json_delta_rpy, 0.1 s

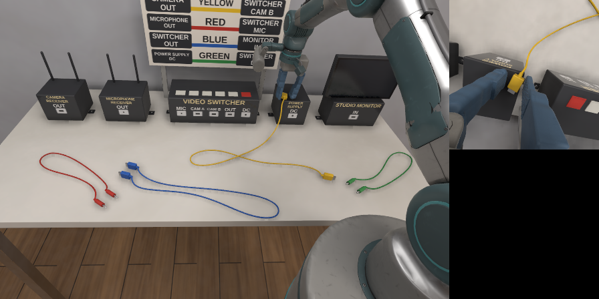R 658 308 123, -1 3 -100, -34 94 3, 33. Base. Camera -233 268 637, 71 19 -68, 30 -95 5

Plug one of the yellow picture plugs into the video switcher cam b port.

{"arm": {"position": {"x": -0.1, "y": 0.8, "z": -0.2}}}
